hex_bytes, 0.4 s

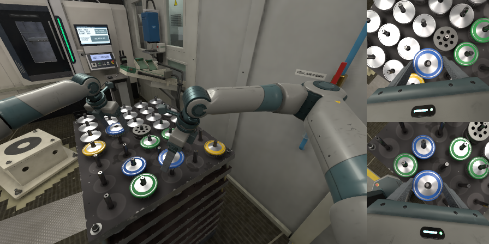R -46 415 410, -32 94 12, 34 -1 94, 96. L -322 414 606, 8 94 33, 98 0 -22, 96. Base. Camera 561, 0 53 85, 100 0 0

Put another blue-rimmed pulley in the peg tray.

7307FFA3380080080053172F7FDA37800800800547800800800
